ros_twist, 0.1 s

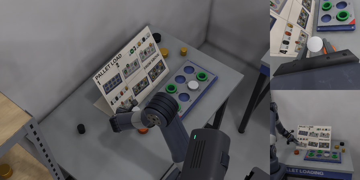R 479 -108 114, 23 -69 -69, -95 -31 -1, 55. Base. Camera -172 582 1616, 40 -43 -81, -77 -64 -4

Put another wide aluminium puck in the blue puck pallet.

twist: {linear: {x: -0.040, y: -0.231, z: -0.004}, angular: {x: 0.03, y: 0.00, z: -0.16}}
gripper: {position: 0.040}
cmd_vel: {linear: {x: 0.000, y: 0.000}, angular: {z: 0.00}}
